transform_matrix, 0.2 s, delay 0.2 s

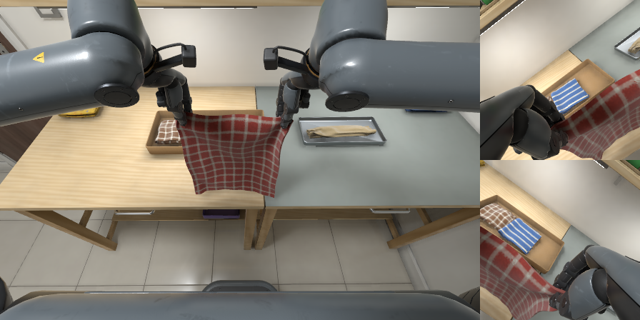R 456 -99 337, -20 7 -98, 98 1 -20, 0, tips 18 40 123, 24 55 124, 6 50 125, -14 43 56. L 457 125 340, -21 -7 -98, -98 2 21, 0, tips 17 -45 121, 25 -58 124, 6 -53 123, -14 -43 56. Base. Head 0 54. Camera 123 0 653, 58 0 -81, 0 -100 0
right matrix: 0.003 0.980 -0.200 0.456 0.997 0.012 0.073 -0.099 0.074 -0.200 -0.977 0.337; gripper: 0.000; thumb: 0.018 0.040 0.123; index: 0.024 0.055 0.124; middle: 0.006 0.050 0.125; ring: -0.014 0.043 0.056
left matrix: -0.002 -0.978 -0.210 0.457 -0.998 0.016 -0.066 0.125 0.068 0.209 -0.976 0.340; gripper: 0.000; thumb: 0.017 -0.045 0.121; index: 0.025 -0.058 0.124; middle: 0.006 -0.053 0.123; ring: -0.014 -0.043 0.056
base: 0.000 0.000 0.000
head: -0.001 0.949

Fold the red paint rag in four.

right matrix: 0.004 0.976 -0.218 0.452 0.997 0.012 0.073 -0.099 0.074 -0.217 -0.973 0.337; thumb: 0.022 0.073 0.105; index: 0.023 0.039 0.116; middle: 0.006 0.032 0.113; ring: -0.013 0.043 0.056
left matrix: 0.000 -0.974 -0.227 0.452 -0.998 0.016 -0.066 0.125 0.068 0.226 -0.972 0.339; thumb: 0.021 -0.072 0.105; index: 0.022 -0.039 0.116; middle: 0.006 -0.040 0.115; ring: -0.013 -0.043 0.056
